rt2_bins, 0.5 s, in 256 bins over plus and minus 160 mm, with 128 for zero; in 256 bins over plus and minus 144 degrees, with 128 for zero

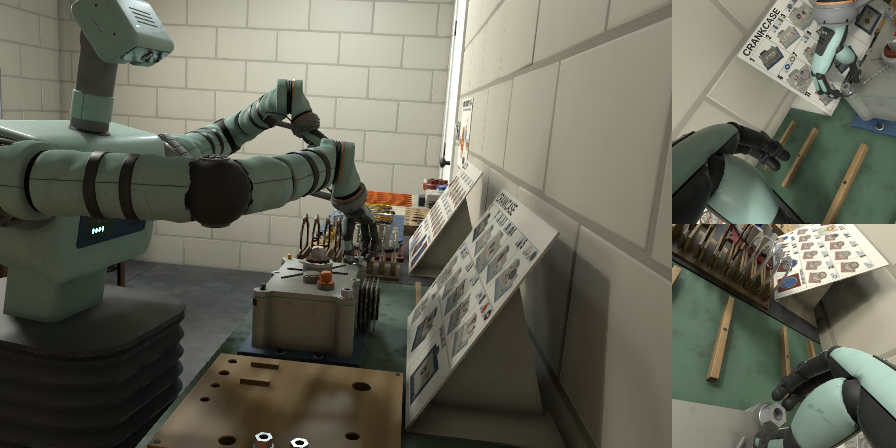R 495 191 981, 1 -2 -100, 41 91 -1, 28, tips 12 19 105, 18 59 105, 3 60 105. L 365 361 1093, 1 0 -100, -98 19 -1, 66, tips 13 0 105, 20 -79 106, 5 -78 105. Camera 741 -872 1241, -26 95 -18, 96 28 6

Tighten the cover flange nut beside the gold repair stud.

0 129 128 128 128 128 166 167 128 128 128 128 128 128 128 128 128 128 128 128 128 128 128 45 128 128 128 128 128 128 128 128 128
